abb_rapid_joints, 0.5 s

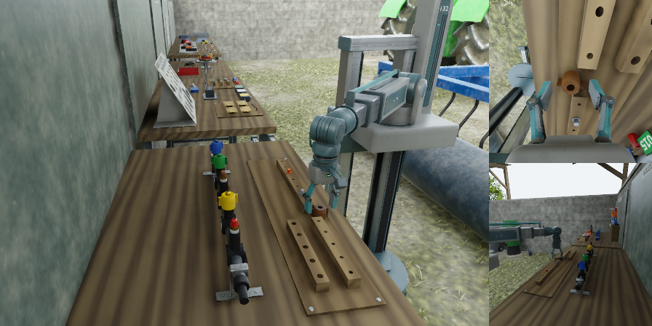R joints 48 89 64 64 0 -90 125, 443 -437 48, 0 0 -100, 13 -99 0, 65. Torso joints 651. Camera 1237 -783 568, -90 15 -41, 16 99 -1
MoveAbsJ [48.0,89.5,64.3,64.3,0.0,-89.6,124.8], vmax, fine, tool0;
g_MoveTo 64.7;
Set_torso [651.0];

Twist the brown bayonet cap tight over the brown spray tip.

MoveAbsJ [47.9,87.8,64.4,64.4,0.0,-87.9,124.8], vmax, fine, tool0;
